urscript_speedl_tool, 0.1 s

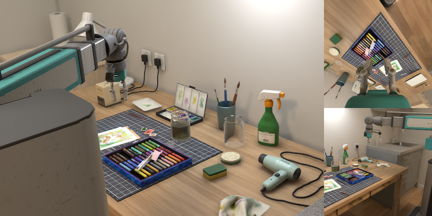R -178 509 1355, 0 100 -1, -100 0 5, 26. Camera 826, -3 38 92, 100 7 0

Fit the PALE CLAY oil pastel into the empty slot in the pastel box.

speedl(in_tool([-0.125, 0.192, 0.001, -0.01, 0.01, 0.51]), a=5)
rq_move(160)
